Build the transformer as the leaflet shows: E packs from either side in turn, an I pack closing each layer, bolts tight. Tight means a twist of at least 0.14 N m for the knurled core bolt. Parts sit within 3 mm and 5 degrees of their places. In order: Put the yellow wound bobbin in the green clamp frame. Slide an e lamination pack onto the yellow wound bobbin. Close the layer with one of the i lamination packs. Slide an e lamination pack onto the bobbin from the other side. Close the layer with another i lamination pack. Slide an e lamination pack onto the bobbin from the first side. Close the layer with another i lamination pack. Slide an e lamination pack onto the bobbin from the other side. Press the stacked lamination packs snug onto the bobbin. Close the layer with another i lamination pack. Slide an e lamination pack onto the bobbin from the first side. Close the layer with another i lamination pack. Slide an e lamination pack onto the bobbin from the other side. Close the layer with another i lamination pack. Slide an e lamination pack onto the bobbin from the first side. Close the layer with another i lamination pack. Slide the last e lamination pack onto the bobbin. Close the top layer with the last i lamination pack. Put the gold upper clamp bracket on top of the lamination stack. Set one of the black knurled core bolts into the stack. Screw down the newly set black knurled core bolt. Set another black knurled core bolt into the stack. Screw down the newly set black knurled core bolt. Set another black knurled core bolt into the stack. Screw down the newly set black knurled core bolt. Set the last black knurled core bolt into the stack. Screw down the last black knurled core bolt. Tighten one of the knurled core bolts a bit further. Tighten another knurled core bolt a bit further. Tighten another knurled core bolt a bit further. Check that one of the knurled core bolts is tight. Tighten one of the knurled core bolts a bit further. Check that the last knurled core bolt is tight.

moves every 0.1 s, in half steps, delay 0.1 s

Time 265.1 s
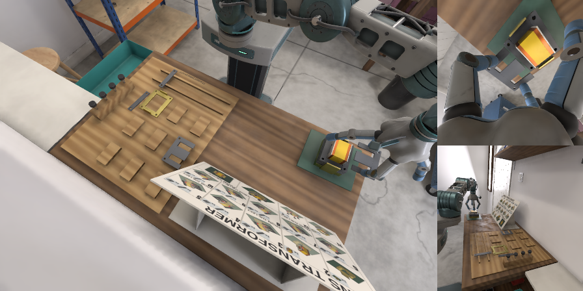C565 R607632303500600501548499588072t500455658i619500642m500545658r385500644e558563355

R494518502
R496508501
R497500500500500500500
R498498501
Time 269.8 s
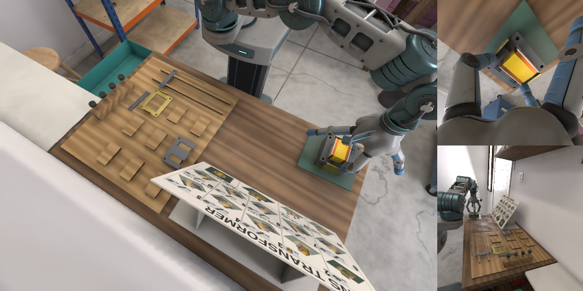C565 R597635308501600499548500588094t500440663i624500638m500553662r378500640e546560360

Rt500485496
Rr499500499
hold
Rt500511499m500489499
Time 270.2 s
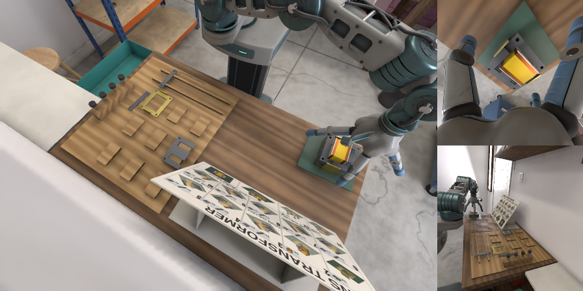C565 R596636308501600499548500588160t500407658i624500638m500593658r376500638e546560360

Rm500489500
Rt500510499m500489499
Rt500511500m500489500
Rt500512500m500489500
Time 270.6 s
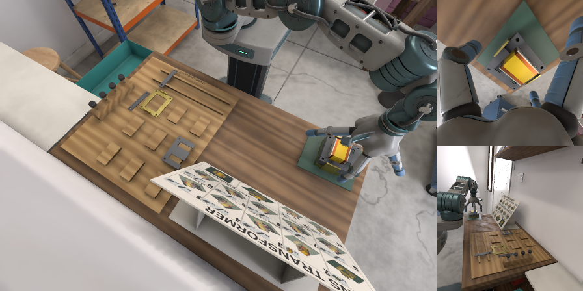C565 R596636308501600499548500588143t500419657i624500638m500581658r376500638e546560360

Rt500512500m500488500
Rt500512500m500489500
Rt500512500m500489500
Rt500512500m500489500
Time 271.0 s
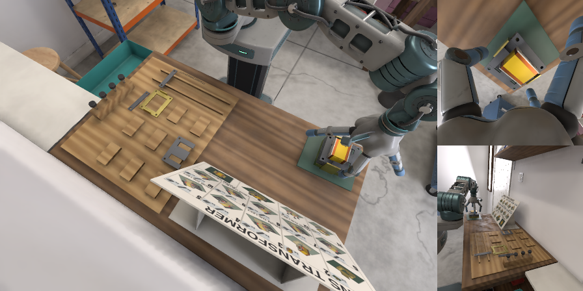C565 R596636308501600499548500588110t500437658i624500638m500566658r376500638e546560360

Rt500512500m500489500
Rt500511500m500488500
Rt500505500m500489500
Rt500503500m500495500
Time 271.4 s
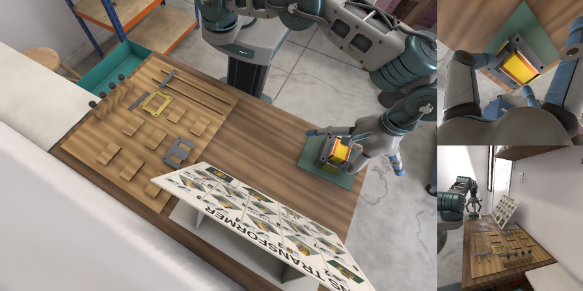C565 R596636308501600499548500588086t500449658i624500638m500554658r376500638e546560360

hold
Rt500506499i499500501m500493499r501500501
Rt500501500i501500500m500499500r500500499
Rm500499500r500500499
R501498502m500501500r499500499
